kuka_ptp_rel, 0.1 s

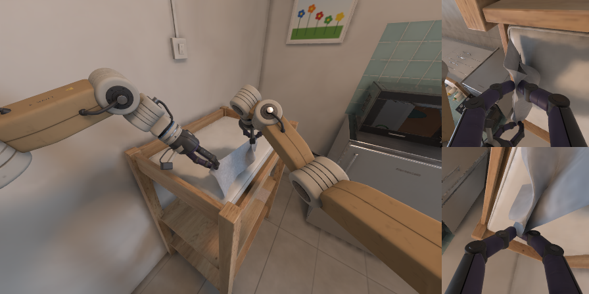R joints 73 2 -27 66 -18 -110 -40, 627 -256 1005, 48 -42 -77, 41 88 -24, 0, tips 0 -5 146, 0 8 148. L joints 105 6 -83 64 -65 28 28, 464 -53 1005, -3 -65 -76, 66 56 -50, 0, tips 0 8 145, 0 -7 146. Torso joints 416. Head -10 33. Camera 119 -16 1305, 82 -15 -55, -17 -98 0

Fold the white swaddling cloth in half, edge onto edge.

R: PTP_REL {A1 0.81, A2 -0.70, A3 -1.13, A4 -2.89, A5 0.52, A6 2.20, A7 0.63}
R: SET_index({index_x 0.0, index_y -0.7, index_z -1.3})
L: PTP_REL {A1 -0.18, A2 -0.11, A3 -1.25, A4 -2.55, A5 0.19, A6 2.02, A7 -2.02}
